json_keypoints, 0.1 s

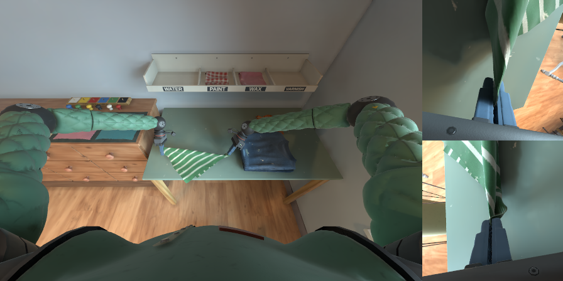R 655 -123 818, -39 51 -77, 91 11 -40, 2. L 656 331 808, -53 0 -85, -85 0 53, 2. Base. Head 0 52. Camera 142 1 1621, 61 0 -79, 0 -100 0
{"right": {"points": [701.8, -183.5, 909.7, 644.6, -124.1, 821.9, 664.6, -121.7, 813.2]}, "left": {"points": [720.0, 331.0, 910.2, 647.0, 331.2, 814.3, 665.6, 331.2, 802.6]}, "base": [0.0, 0.0, 0.000], "head": [0.000, 0.906]}

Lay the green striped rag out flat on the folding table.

{"right": {"points": [704.6, -182.3, 907.3, 647.1, -124.2, 818.7, 668.0, -121.7, 809.8]}, "left": {"points": [725.4, 330.5, 902.4, 651.4, 330.7, 807.4, 669.7, 330.7, 795.6]}}
